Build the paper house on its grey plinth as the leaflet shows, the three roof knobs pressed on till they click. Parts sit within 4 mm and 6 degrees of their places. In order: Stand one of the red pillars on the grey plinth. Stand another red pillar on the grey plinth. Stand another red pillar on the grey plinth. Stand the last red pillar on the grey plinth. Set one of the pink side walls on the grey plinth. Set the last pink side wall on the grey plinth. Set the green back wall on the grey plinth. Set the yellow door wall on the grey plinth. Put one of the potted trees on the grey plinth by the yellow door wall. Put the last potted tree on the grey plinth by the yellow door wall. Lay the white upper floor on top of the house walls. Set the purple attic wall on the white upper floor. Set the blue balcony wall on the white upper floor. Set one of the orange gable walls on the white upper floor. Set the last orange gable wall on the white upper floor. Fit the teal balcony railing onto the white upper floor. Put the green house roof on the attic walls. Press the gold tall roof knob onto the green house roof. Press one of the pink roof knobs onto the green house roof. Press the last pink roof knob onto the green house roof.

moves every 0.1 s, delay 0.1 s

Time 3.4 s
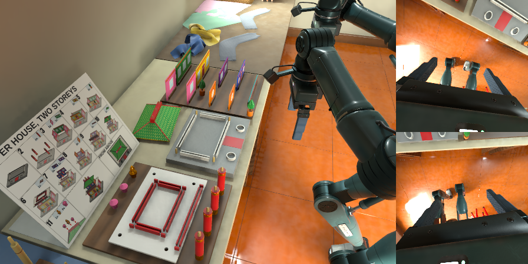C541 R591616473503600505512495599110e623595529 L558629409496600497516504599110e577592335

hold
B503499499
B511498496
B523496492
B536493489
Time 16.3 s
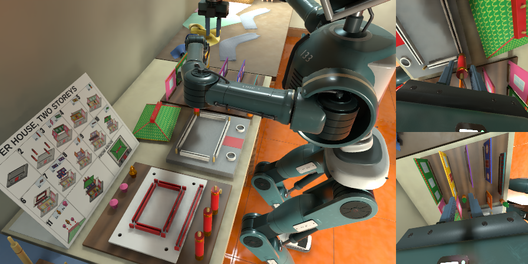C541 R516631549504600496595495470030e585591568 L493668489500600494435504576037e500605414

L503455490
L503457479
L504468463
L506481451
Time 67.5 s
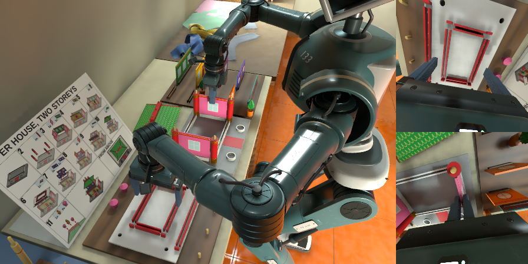C541 R514665486504600504530495595007e550603548 L467674378502600495406504533110e523608326

R499484502
R498473503500501500500
R497465505500503500500
R495472513500508500500
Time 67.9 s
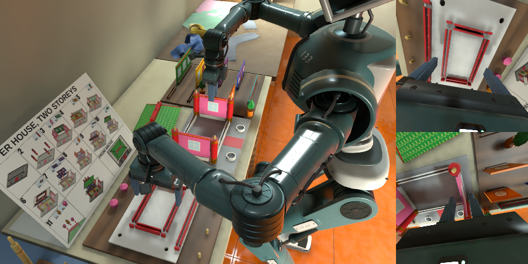C541 R514659486504600504530495595030e550600548 L467674378502600495406504533110e523608326

R491484521500512500500
R488493528500516499500
R486496532500519500500
R486498533500520500500
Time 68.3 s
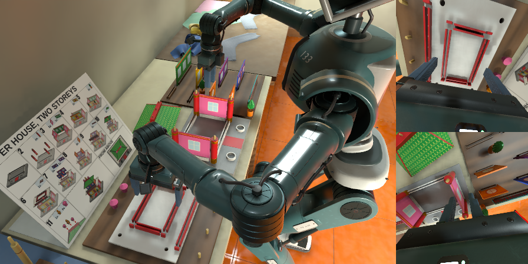C541 R511650494505600503545495589030e554597552 L467674378502600495406504533110e523608326

R485499533500519500500
R486499532500519500500e509497507
R487499532501520500500
R486499532501520500500
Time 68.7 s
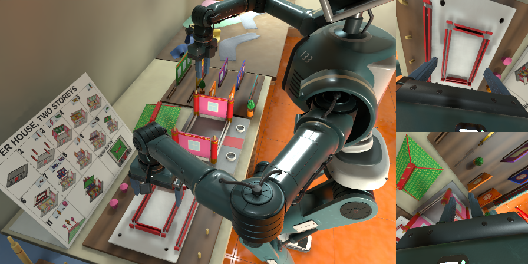C541 R505649507506600501569495572030e559597556 L467674378502600496406504533110e523607326

R484500532500519500500
R485500532500519500500
R487500532500519501500
R488500533501519501500
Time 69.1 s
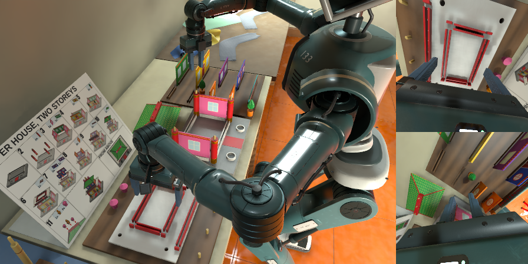C541 R499649520506600500587495550030e561597557 L467674378502600495406504533110e523607326

R487500534501519500500
R486500532500520500500
R486500531500520500500
R486501532500519500500
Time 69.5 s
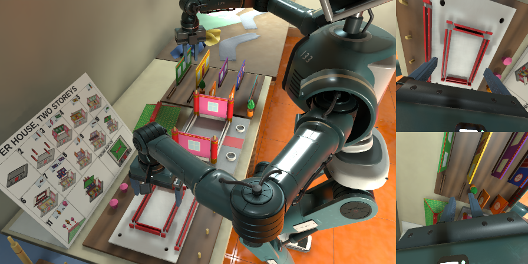C541 R494649533506600498597495523030e562597558 L467674378502600495406504533110e523607326

R486502532500519500500
R486503532501519501500
R486504531501519501500
R487507530501518500500
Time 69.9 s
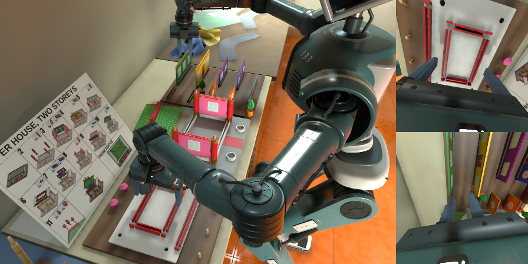C541 R488650545505600497600495495030e559598556 L467674378502600495406504533110e523607326

R489511526500516500500
R493514518500511500500
R497514511500506500500
R499511505501503501500
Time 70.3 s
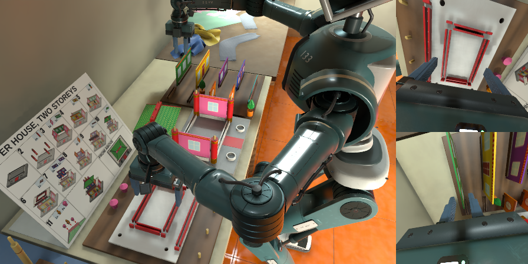C541 R483654555504600495596495473030e555600553 L467674378502600495406504533110e523607326

R500508501
R500505500
R499504500
hold
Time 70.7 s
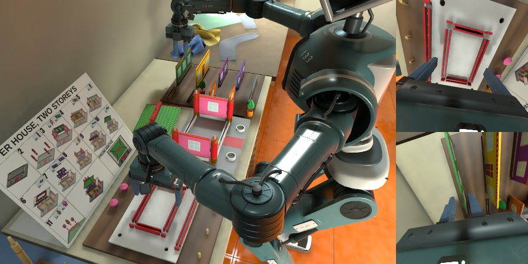C541 R483658556504600496595495470030e555602553 L467674378502600495406504533110e523607326

hold
hold
R501503503
R502508506500500499489
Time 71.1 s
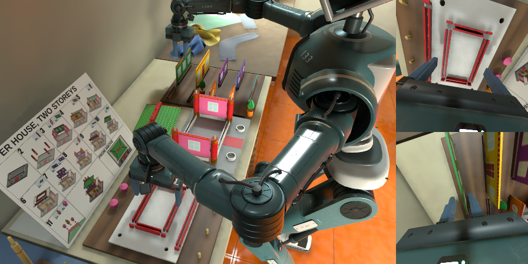C541 R482658556503600496595496470030e555602553 L467674378502600495406504533110e523607326

R503515508
R502519506
R501517504
R500513501
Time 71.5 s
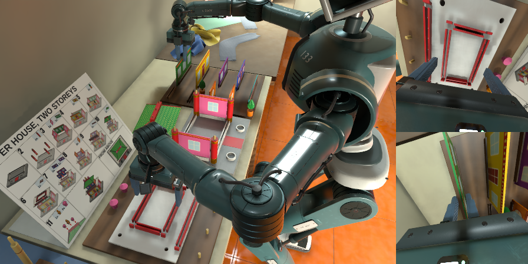C541 R483665559504600496595495470019e555605553 L467674378502600495406504533110e523607326

R500507500500499500500
hold
hold
R500500500500500500481
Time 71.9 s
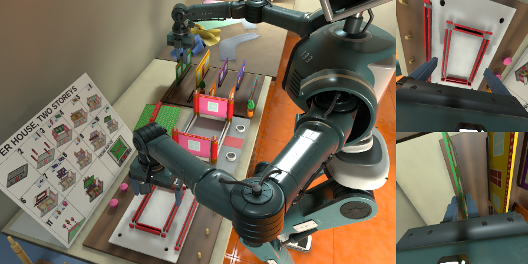C541 R483667559504600496595495471019e555606553 L467674378502600495406504533110e523607326

hold
hold
hold
hold
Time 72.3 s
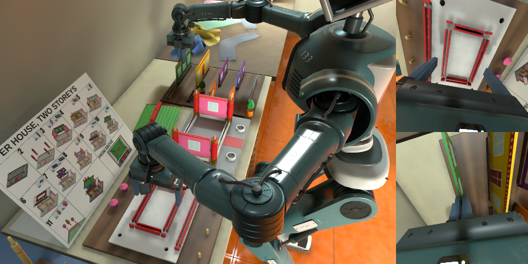C541 R483667559504600496595495471003e555606553 L467674378502600495406504533110e523607326

hold
R499493500
R498484499
R499472490
R501464478
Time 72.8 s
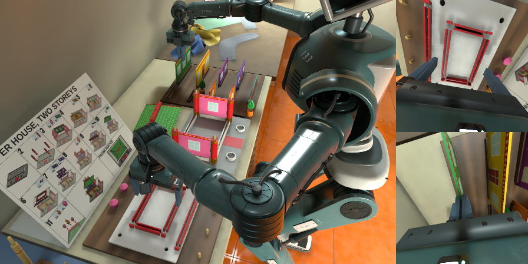C541 R483663559505600496595494470003e555605553 L467674378502600495406504533110e523607326

R504464465
R505470456e504482501
R505477449
R506481446
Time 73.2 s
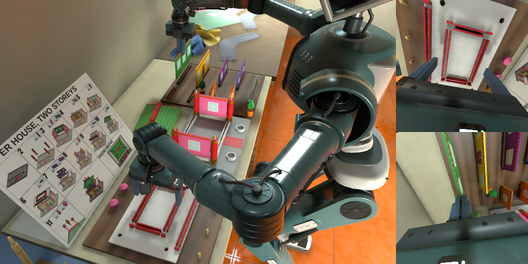C541 R484649544504600497595495471003e556598554 L467674378503600495406504533110e523607326

R507484445
R507484447
R508487447
R508490447
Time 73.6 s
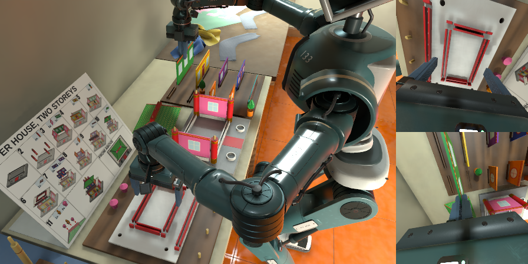C541 R487642521504600496595495471003e554594551 L467674378502600495406504533110e523607326

R506491447
R504490447
R504490445
R504490445e483489474
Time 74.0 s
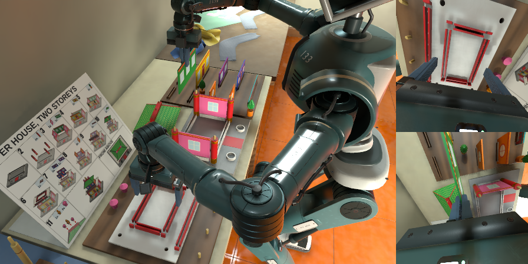C541 R490638498505600496595495471003e549591545 L467674378502600495406504533110e523607326

R504491445
R504492445
R505494444
R506495445
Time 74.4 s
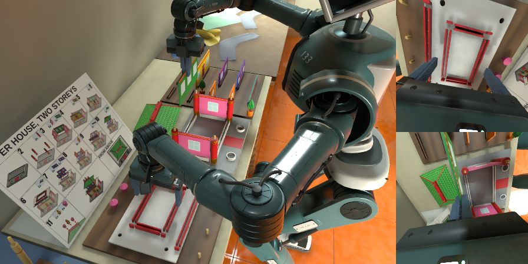C541 R491634475505600496595495471003e541587533 L467674378502600495406504533110e523608326

R506500450
R505506459
R503517475499501501500
R500526489
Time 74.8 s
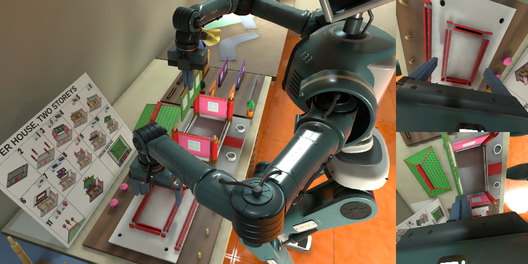C541 R494635455504600496595495471003e535586519 L467674378502600495406504533110e523608326

R499536498500500500500
R498541500
R499537501
R500526500
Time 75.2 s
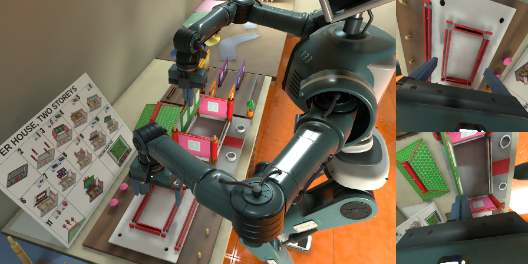C541 R493651454504600496595495470003e533593518 L467674378502600495406504533110e523608326

R500516500
R500510499
R500505500
R500502500
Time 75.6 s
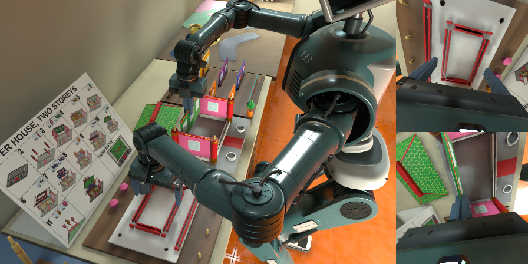C541 R493657454504600496595495470003e533597518 L467674378502600495406504533110e523608326

R500501500
hold
hold
hold
R498501501499500499500
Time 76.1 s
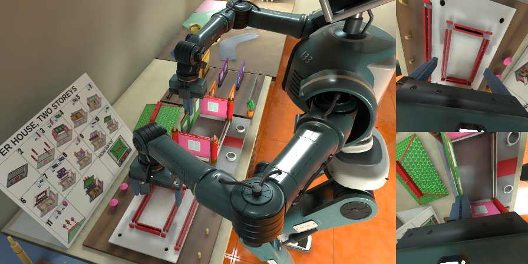C541 R493658454504600496595495470003e533597518 L467674378502600495406504533110e523608326

R495502502499500497500
R491504504498500494500
R489506505498500493500
R490506504498500494500
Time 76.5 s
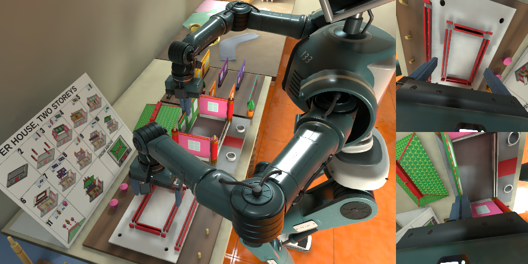C541 R491659455510599494595489470003e532599517 L467674378502600495406504533110e523608326

R493504503499500496500
R496505501499500498500
R498506500
R498505500
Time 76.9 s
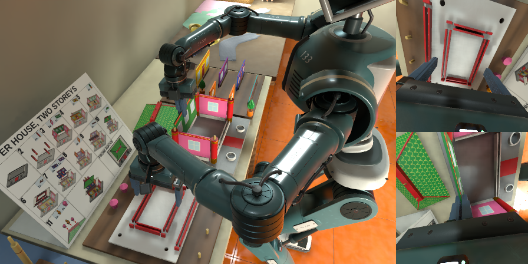C541 R488661456515598492594483471003e531602514 L467674378502600495406504533110e523608326

R497503501
R495503502
R494503502
R494503502
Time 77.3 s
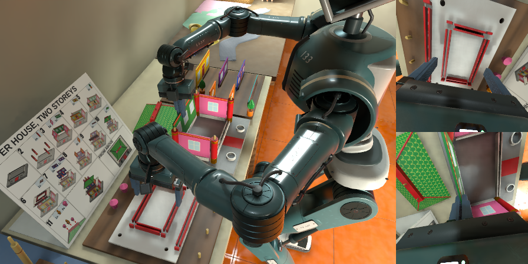C541 R487661456516598492594482470003e531602513 L467674378502600496406504533110e523608326

hold
R499503500502500505500
R504505498503500509500
R506506499503500510500
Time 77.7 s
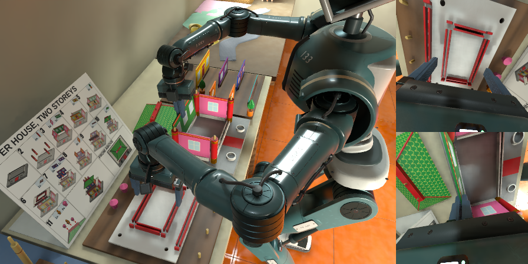C541 R487662456514599493594484471003e531602513 L468673378502600495406504533110e523608326

R506506500502500508500
R504505500501500505500
R502504499
hold
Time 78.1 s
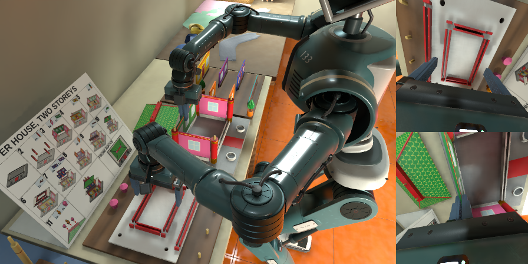C541 R489665455504600496595495470003e532601517 L467674378502600495406504533110e523608326

hold
R500501500
hold
R500501500500500500514
R500501500500500500506
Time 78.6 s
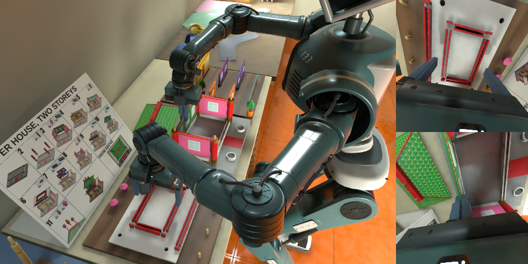C541 R489665455504600496595495470004e532602517 L467674378502600495406504533110e523608326

hold
hold
R500499500500500500522
R500493499
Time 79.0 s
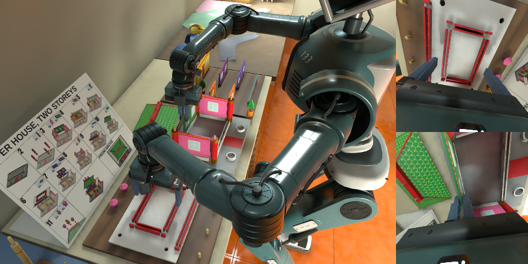C541 R489665455504600496595495470007e532602517 L467674378502600495406504533110e523608326

R500484499
R500471503
R501462511
R503465525
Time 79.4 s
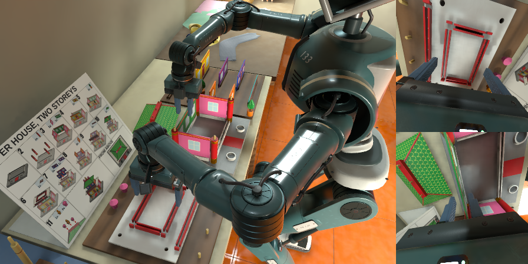C541 R489656456504600496595495470030e532598517 L467674378502600496406504533110e523608326

R507476539e516484534
R509487550
R511494554500500500500
R509499556
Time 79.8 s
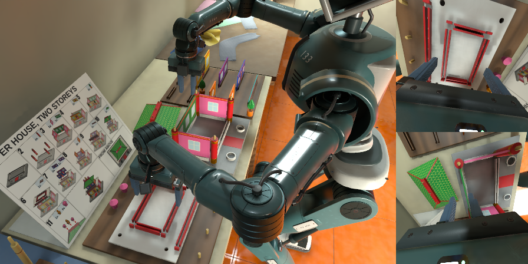C541 R492647473504600496595495470030e538592530 L467673378502600496406504533110e523607326

R507500556
R508501556
R509502555
R509503556
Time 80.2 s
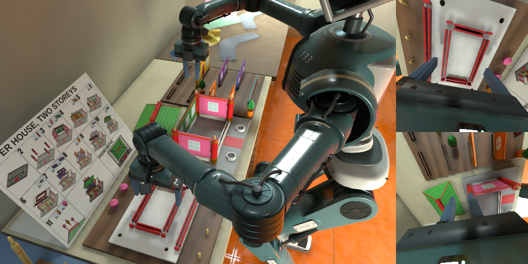C541 R496647497504600496595495470030e549593546 L467674378502600496406504533110e523608326

R508504556
R507505555
R507506555e526503519
R507506556e526502517
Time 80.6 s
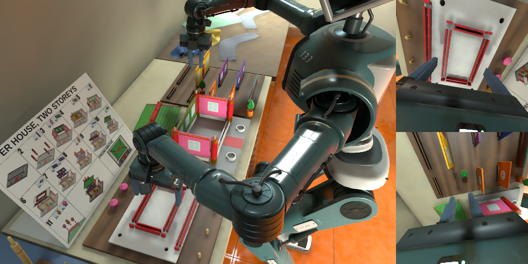C541 R499649520504600496595495470030e562595558 L467674378502600496406504533110e523608326

R507506556
R508509553
R508513547
R506515531
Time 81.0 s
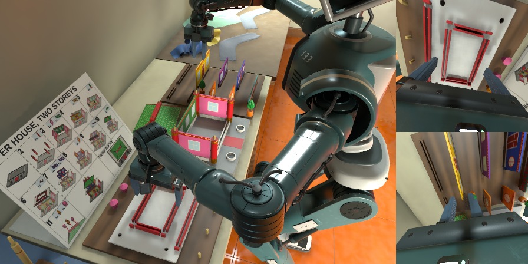C541 R503652543504600496595495470030e572597564 L467674378502600496406504533110e523607326

R504515514
R501512504
R500508501
R499504500
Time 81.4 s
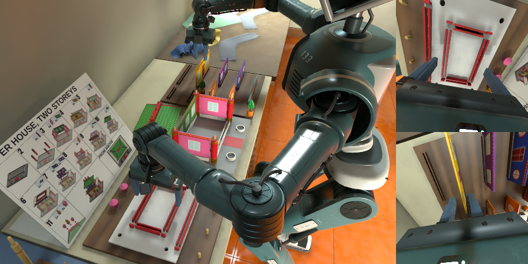C541 R504658549504600496595495470030e575600566 L467674378502600495406504533110e523607326

R499502500
R500501500
hold
hold
hold
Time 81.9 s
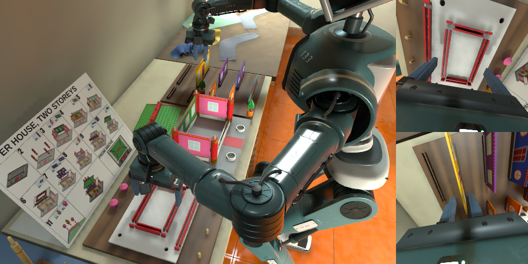C541 R504659550504600496595495470030e575600566 L467674378502600495406504533110e523607326

R501503503
R502507506500500500489
R503514507
R503519505
R502518503
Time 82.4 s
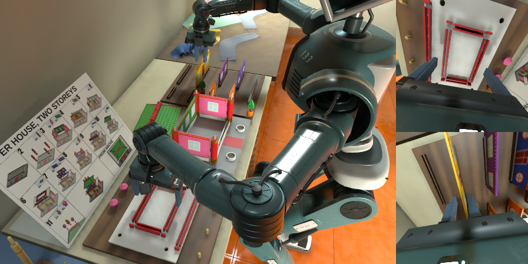C541 R505662551504600496595495470020e576602566 L467674378502600495406504533110e523607326

R501513501
R500506500
hold
hold
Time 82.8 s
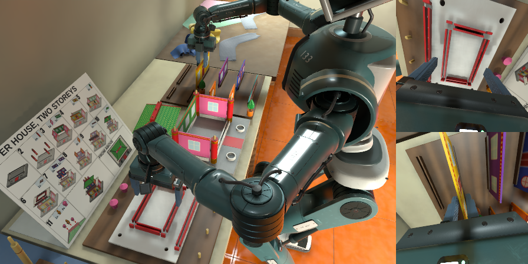C541 R505668552504600496595495470019e576604566 L467674378502600495406504533110e523607326

R500500500500500500481
hold
hold
hold
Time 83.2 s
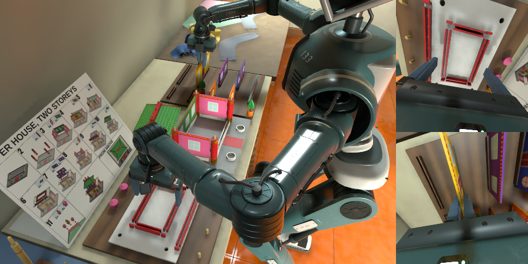C541 R505668552504600496595495470004e576604566 L467674378502600495406504533110e523607326

hold
hold
hold
R500493500
R500484500
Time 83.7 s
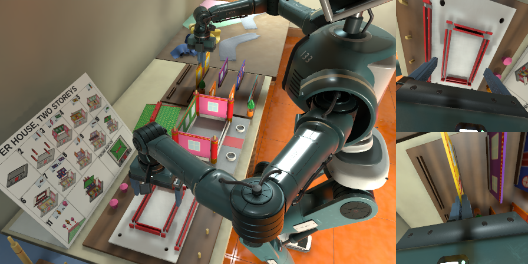C541 R505668552503600496595496470003e576604566 L467674378502600495406504533110e523607326

R501469497
R501459492
R503455481e499480498
R505458468
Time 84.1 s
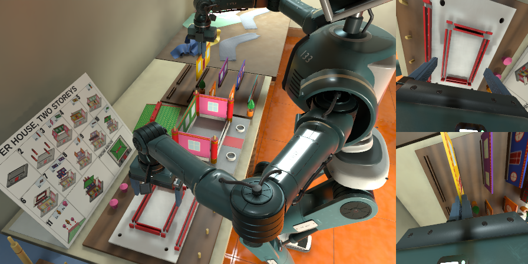C541 R505654550504600496595495470003e577600566 L467674378502600495406504533110e523607326

R508465458
R509473452
R508481448
R507487446
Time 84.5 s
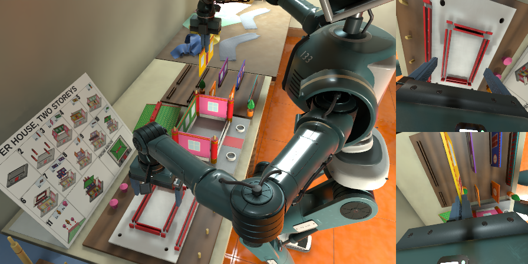C541 R509640532504600497595496470003e575593565 L467674378502600495406504533110e523608326

R508491446
R509493447e481489487
R510495447499500500500e481489486
R511495447e478491483
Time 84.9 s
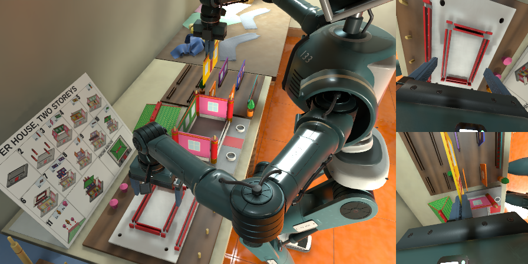C541 R512636509504600497595495470003e568589560 L467673378502600495406504533110e523607326

R511495447e477491481
R511493447e477487478
R510493446
R509493445
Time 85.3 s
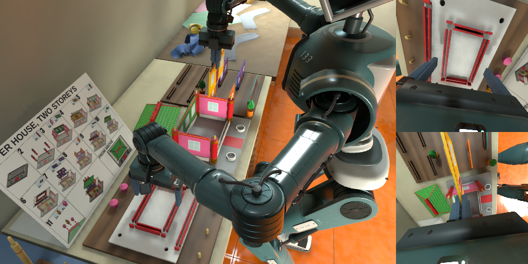C541 R517634487504600496595495470003e558585552 L467674378502600495406504533110e523608326

R509495443
R510496443
R509499445
R508501447
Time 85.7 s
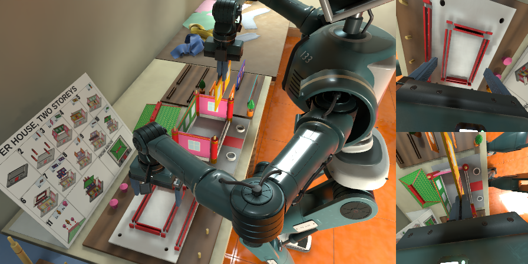C541 R521632463504600496595495470003e546580537 L467674378502600495406504533110e523608326

R508505452
R507510461
R505519476
R502528490
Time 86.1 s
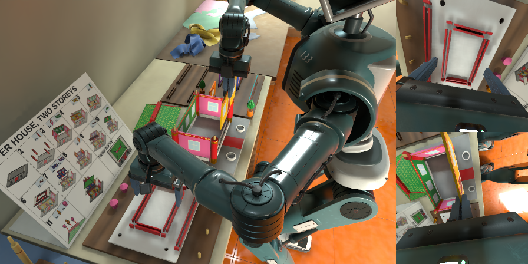C541 R524635444504600496595495470003e538579521 L467674378502600495406504533110e523608326

R500537498e494515497
R499543500e494518499
R500536501e495517499
R502525501e497511500
